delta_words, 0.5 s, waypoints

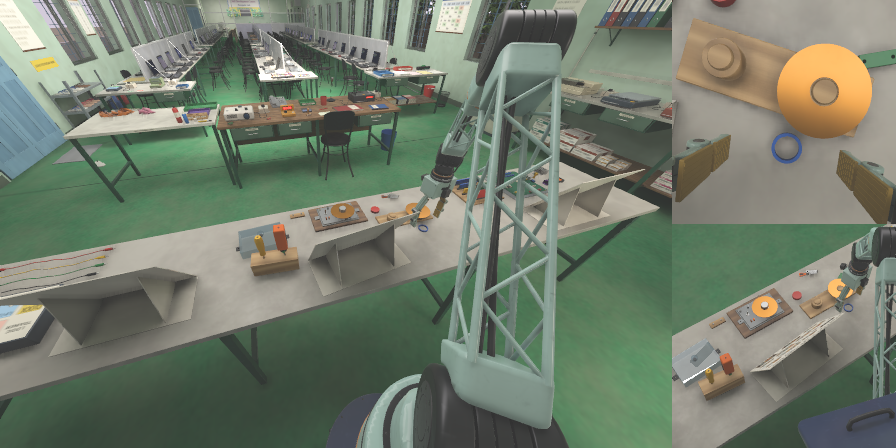R 445 745 842, -2 100 0, 89 1 46, 144. Camera 810, 0 68 73, 100 0 0

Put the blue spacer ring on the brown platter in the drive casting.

R right 7 down 15 near 2 cw 1 tipright 1
